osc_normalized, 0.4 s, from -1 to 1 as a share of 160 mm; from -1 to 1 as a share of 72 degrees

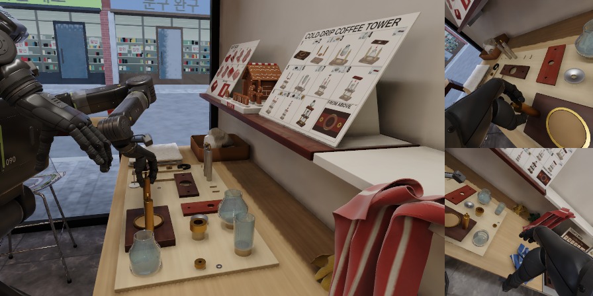R 360 -244 1095, 0 1 -100, 99 17 0, 96, tips 15 -12 123, 21 106 124, 4 106 125, -13 107 122, -28 104 102. L 390 141 904, 1 0 -100, -42 -91 0, 21, tips 14 -26 125, 24 -62 125, 7 -63 126, -10 -40 66, -22 -39 60. Base. Camera 642 -770 1281, 0 96 -27, 100 1 2

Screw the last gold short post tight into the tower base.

[0.002, 0.004, 0.000, 0.000, 0.000, 0.000, -1.00, 0.000, 0.000, 0.000, 0.000, 0.000, 0.000, 0.000, 0.000, 0.000, 0.000, 0.000, 0.000, 0.000, 0.000, 0.000, 0.003, -0.002, -0.001, 0.001, 0.002, -0.286, 0.92, 0.001, -0.054, -0.011, -0.006, 0.002, 0.001, -0.006, 0.012, -0.003, 0.000, 0.000, -0.012, 0.002, 0.005, -0.009, 0.000, 0.000, 0.000]
